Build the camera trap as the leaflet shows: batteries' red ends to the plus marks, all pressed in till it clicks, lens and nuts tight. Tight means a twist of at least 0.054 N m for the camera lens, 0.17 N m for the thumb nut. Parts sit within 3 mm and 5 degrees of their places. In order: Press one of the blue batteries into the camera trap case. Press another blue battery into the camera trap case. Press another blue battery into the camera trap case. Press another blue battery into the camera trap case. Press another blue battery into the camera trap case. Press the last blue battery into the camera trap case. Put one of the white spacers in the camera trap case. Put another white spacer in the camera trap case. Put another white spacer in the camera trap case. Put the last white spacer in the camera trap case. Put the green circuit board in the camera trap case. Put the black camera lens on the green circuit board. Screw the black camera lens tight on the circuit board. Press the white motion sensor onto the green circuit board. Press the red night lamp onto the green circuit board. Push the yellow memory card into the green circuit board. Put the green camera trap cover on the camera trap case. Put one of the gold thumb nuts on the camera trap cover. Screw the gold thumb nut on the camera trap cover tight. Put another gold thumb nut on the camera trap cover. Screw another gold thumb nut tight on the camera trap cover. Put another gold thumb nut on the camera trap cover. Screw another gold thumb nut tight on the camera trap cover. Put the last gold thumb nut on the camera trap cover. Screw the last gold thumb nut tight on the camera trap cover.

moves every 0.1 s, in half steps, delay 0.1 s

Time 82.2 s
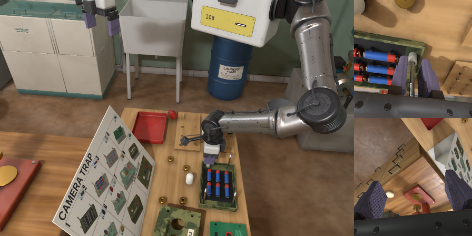C539 R438587468501600502584500445094e411576536 L537690428500600499511501599020e599601388

L503416510
L499426524
L493460560
L491496596
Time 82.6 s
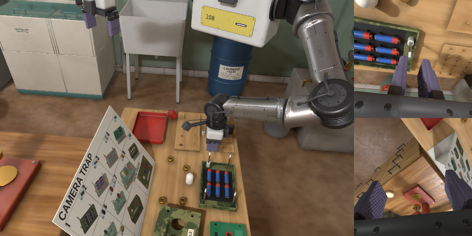C539 R438587468501600502584500445094e411576536 L537673431500600500511500599022e599595386

L490520616
L492524614
L495524612
L498522615
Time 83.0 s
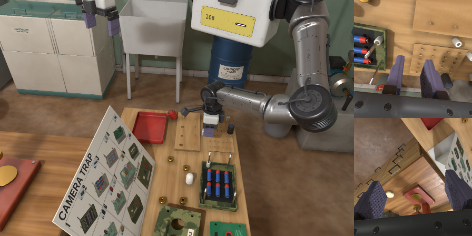C539 R438587468501600502584500445094e411576536 L536677453500600500511500599029e587607393

L497518610
L497518594
L497522558
L501526526
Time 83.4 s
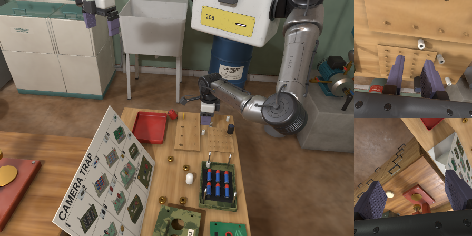C539 R438587468501600502584500445094e411576536 L535681474500600500511500599029e577618403

L502518504
hold
L498500500
hold
